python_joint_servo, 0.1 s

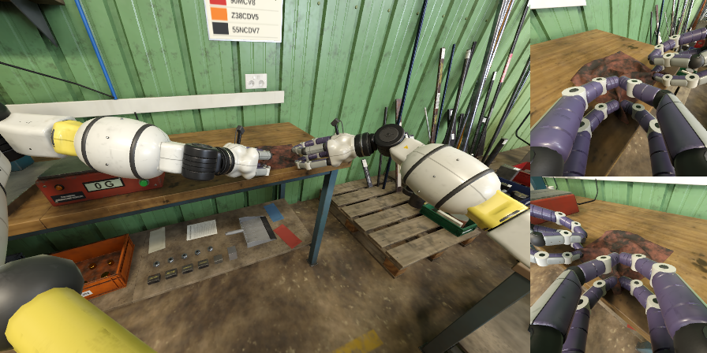R joints 84 11 -68 63 -65 50 -135, 914 203 904, 14 91 -39, 99 -15 0, 0, tips 29 -8 235, 29 11 236, -29 11 236, -29 -14 236. L joints 123 60 -120 132 -151 59 0, 807 336 904, 92 -9 -39, -10 -99 0, 0, tips 29 9 235, 29 -9 235, -29 -10 235, -29 15 235. Torso joints 375. Camera 168 36 1259, 78 34 -53, 40 -91 0
right.servo_j([1.460, 0.193, -1.179, 1.092, -1.140, 0.864, -2.359])
right.gripper.move(0.000)
right.move_thumb(0.029, -0.008, 0.235)
right.move_index(0.029, 0.011, 0.236)
right.move_middle(-0.029, 0.011, 0.236)
right.move_ring(-0.029, -0.014, 0.236)
left.servo_j([2.150, 1.040, -2.091, 2.298, -2.628, 1.032, 0.006])
left.gripper.move(0.000)
left.move_thumb(0.029, 0.009, 0.235)
left.move_index(0.029, -0.009, 0.235)
left.move_middle(-0.029, -0.010, 0.235)
left.move_ring(-0.029, 0.015, 0.235)
torso.move(0.375)

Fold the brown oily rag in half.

right.servo_j([1.458, 0.191, -1.179, 1.089, -1.141, 0.864, -2.362])
right.move_thumb(0.029, 0.018, 0.221)
right.move_index(0.029, -0.028, 0.214)
right.move_middle(-0.029, -0.029, 0.214)
right.move_ring(-0.029, 0.027, 0.214)
left.servo_j([2.148, 1.039, -2.093, 2.297, -2.630, 1.031, 0.007])
left.move_thumb(0.029, -0.017, 0.221)
left.move_index(0.029, 0.030, 0.214)
left.move_middle(-0.029, 0.028, 0.214)
left.move_ring(-0.029, -0.024, 0.214)
